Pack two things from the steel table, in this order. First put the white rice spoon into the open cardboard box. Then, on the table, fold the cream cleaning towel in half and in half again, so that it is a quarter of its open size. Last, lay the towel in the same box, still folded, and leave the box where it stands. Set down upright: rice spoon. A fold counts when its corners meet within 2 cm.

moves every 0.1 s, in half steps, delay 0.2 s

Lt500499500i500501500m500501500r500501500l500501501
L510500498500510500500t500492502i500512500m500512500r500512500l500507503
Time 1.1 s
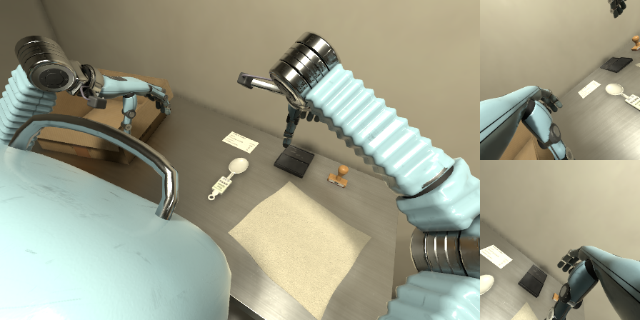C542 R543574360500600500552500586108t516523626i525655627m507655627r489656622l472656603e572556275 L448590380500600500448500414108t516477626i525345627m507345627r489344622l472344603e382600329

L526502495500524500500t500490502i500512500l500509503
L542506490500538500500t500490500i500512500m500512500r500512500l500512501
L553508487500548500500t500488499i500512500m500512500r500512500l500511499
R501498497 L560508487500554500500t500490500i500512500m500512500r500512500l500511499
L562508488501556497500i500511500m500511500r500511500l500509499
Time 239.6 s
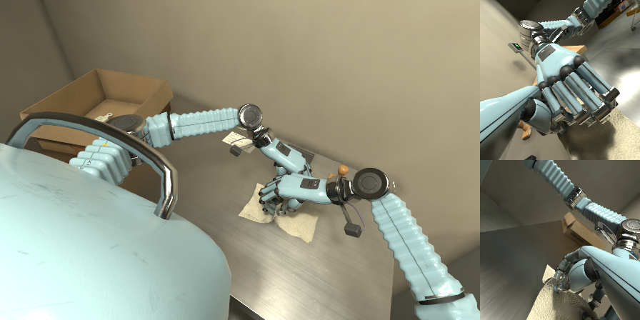C542 R538625338499600501410499544002t516583624i525600627m506602627r489599623l473601607e587596253 L549625356501600500410501544002t517418625i524400627m506399627r489402622l473400607e447584351

R456450519 L457448521
R446458526 L448456525
R442462528e480472544 L442462528
R440464528 L440464528
R446468526 L448468525
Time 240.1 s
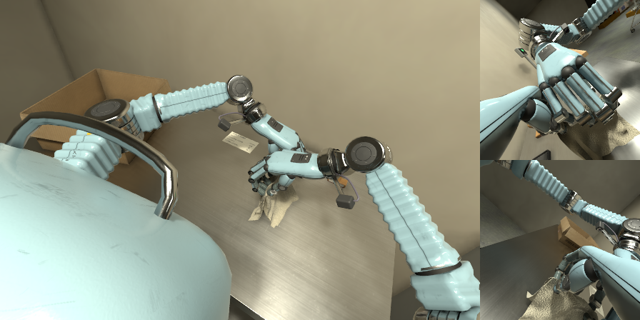C542 R528610342500600500410500544002t516583624i525600627m506602627r489599623l473601607e584589262 L539610361501600500410501544001t517418624i524400627m506399627r489402622l473400607e440577352

R458476518 L459476520
R474486511 L473484514
R489494505
hold
hold
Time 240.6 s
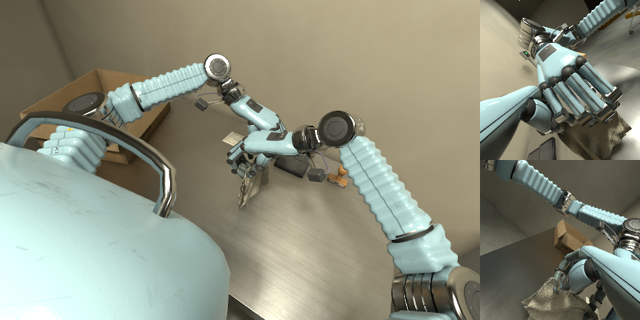C542 R516603349500600500410500544002t516583624i525600627m506602627r489599623l473601607e579583272 L527602367501600500410501544001t517418624i524400627m506399627r489402622l473400607e432574352

L499500498
hold
hold
hold
hold
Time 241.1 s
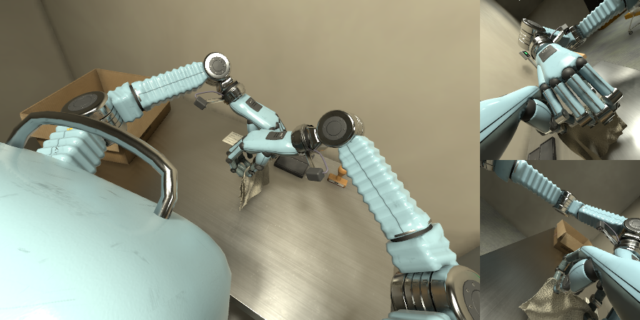C542 R516603349500600501410499544002t516583624i525600627m506602627r489599623l473601607e579583272 L527602367501600500410501544001t517418624i524400627m506399627r489402622l473400607e432574352

hold
hold
R505490498493500503500 L505498498493500505500
R510482498485500506500 L510498498486500508500
R509482500482500508500 L511502500482500510500
R502490504481500511500 L503506503482500508500
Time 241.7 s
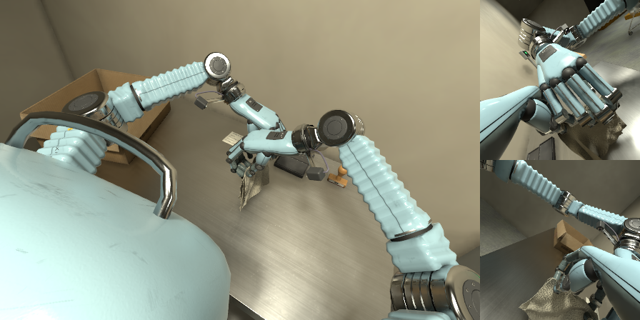C542 R516602348498600497410500544002t516583624i525600627m506602627r489599623l473601607e578582273 L527602367498600496410500544001t517418624i524400627m506399627r489402622l473400607e436574352

R489504509485500506500 L488514507485500506500e513502499
R475516513493500503500 L475522513
R463522516 L464524518
R458524518 L458524518
R461522519 L459520520
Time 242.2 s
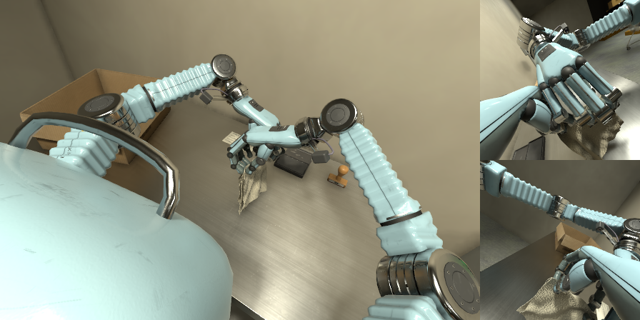C542 R514602350492598485410500544002t516583624i525600627m506602627r489599623l473601607e574583277 L525605368493599484410500544001t517418624i524400627m506399627r489402622l473400607e439574352

R469520514 L467518514
R495520502e500504500 L495520502
R519522489 L519522489
R541526478502500499500 L541526480
R548528475504500498500 L546528475503500501500
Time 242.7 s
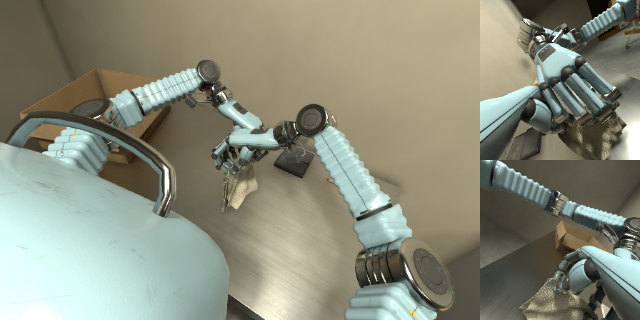C542 R506608354492598484410500544002t516583624i525600627m506602627r489599623l473601607e570585281 L517611372493599485410501544001t517418624i524400627m506399627r489402622l473400607e433578352

R537528479504500498500 L537524479504500498500
R520524487504500498500 L522518486505500496500
R508512494 L508510494
hold
R499500498 L500500500
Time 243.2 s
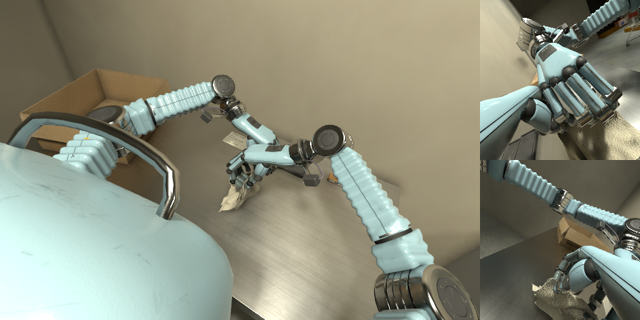C542 R516615349493599487410499545002t516583624i525600627m506602627r489599623l473601607e577590273 L527618367493599487411500545001t517418624i524400627m506399627r489402622l473400607e438581352

Le498492501
hold
hold
L499498498
hold
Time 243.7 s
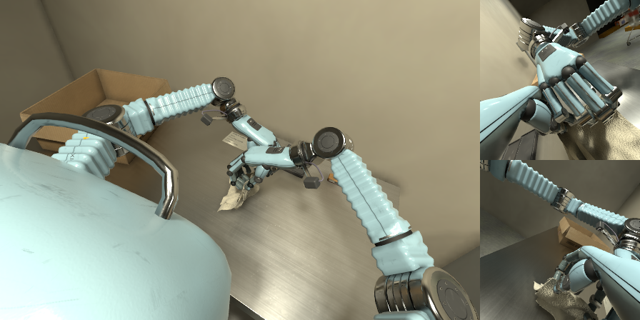C542 R516616349493599487410500544002t516583624i525600627m506602627r489599623l473601607e577590273 L527618367494599487410500544001t517418624i524400627m506399627r489402622l473400607e437581352

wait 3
R490500502502500499500 L489500505502500499500
R477502508504500498500 L478500510504500498500
R464502513505500498500 L465498515504500498500
R460502518505500498500 L460498518504500498500
R458502518 L458500518504500498500
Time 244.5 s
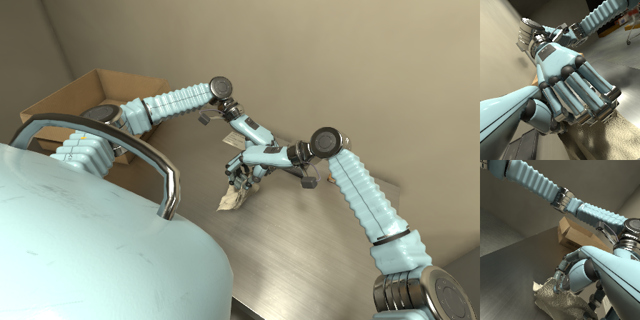C542 R514616349494599489410500544002t516583624i525600627m506602627r489599623l473601607e576591274 L525618368495599488410500544001t517418624i524400627m506399627r489402622l473400607e435581352

R460504518504500498500e483492521 L460500518504500498500
R463504514505500498500 L462502517504500498500
R466504513505500498500 L469502514504500498500
R479504507 L482500508
L495500502
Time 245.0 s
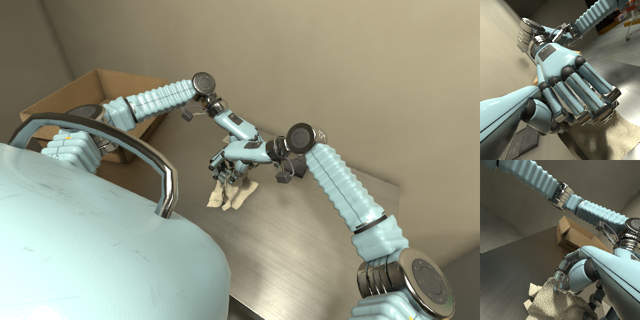C542 R503617355496600492410500544002t516583624i525600627m506602627r489599623l473601607e571590280 L514618374497600492410501544001t517418624i524400627m506399627r489402622l473400607e427581352

hold
hold
hold
hold
R498512501502500499500 L497510499504500498500
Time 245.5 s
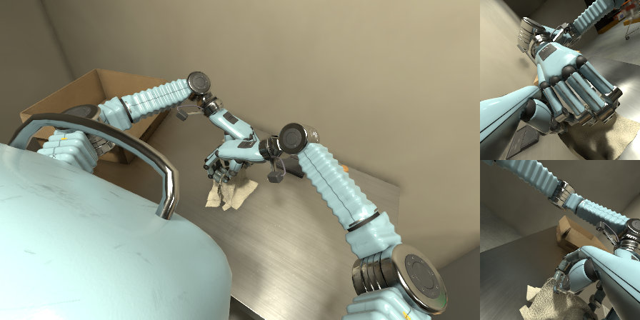C542 R501617356497600494410500544002t516583624i525600627m506602627r489599623l473601607e570590281 L512619375497600493410500544001t517418624i524400627m506399627r489402622l473400607e425581351

R497526503504500500500 L496522500
R495534502506500499500 L494530501504500498500
R496534502505500498500 L496530502504500498500
R497530499504500498500 L496526500505500498500
R497524499504500498500 L497522499e490502498
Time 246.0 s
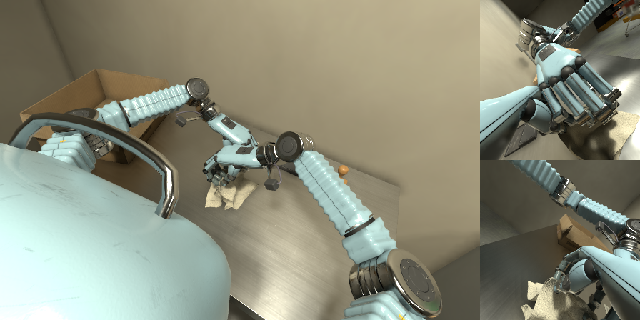C542 R500623356497600497410499544002t516583624i525600627m506602627r489599623l473601607e570593280 L511624375498600496410500544001t517418624i524400627m506399627r489402622l473400607e423584351

R499514498 L499512498502500499500
R500504500502500499500
L499500498
hold
hold
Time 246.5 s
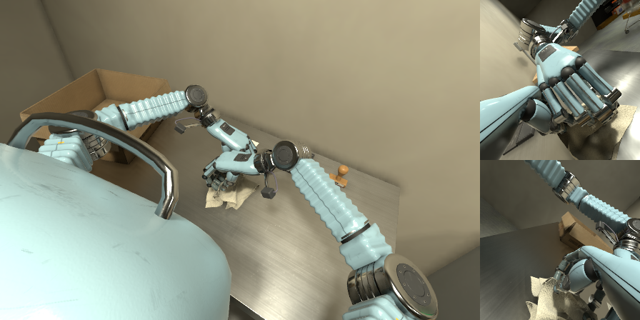C542 R500628357498600499410499544002t516583624i525600627m506602627r489599623l473601607e570596279 L511628375499600498410500544001t517418624i524400627m506399627r489402622l473400607e421585351

Lt500498499
Rt500498501i500501500m500501500r500503500l500502500 Lt500501501i500499500m500499500r500497500l500497500
Rt501495501i500505500m500505500r500508500l500508500 Lt500505502i501494501m500494500r500491500l500491500
Rt500489502i500508501m500507501r500510500l500511500 Lt500510502i501490501m500491500r500488500l500488500
Rt500492501i500507500r500508499 Lr500490500l500490499
Rt499491501i500504500m500503500 Lt500506500i500495500m500496500r500495500
Rt500496501 Lt500506501
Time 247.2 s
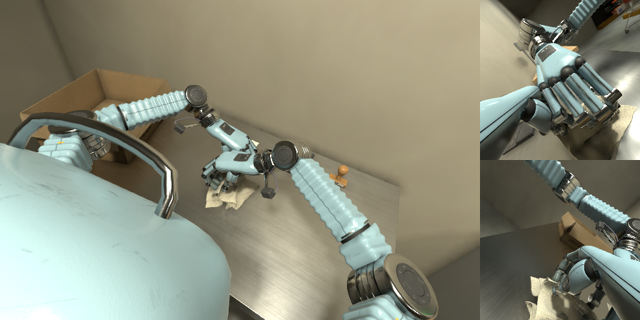C542 R500628357498600499410499544012t517578625i525605627m506606627r489606623l473609607e570596280 L510628375499600498410500544012t517423626i525395627m506394627r489394622l473391607e421585351

Lt499509501
Rt501500500 Lt500503500
Rt500499500 Lt500498498
Lt501497498
Rt500500498 Lt500499499
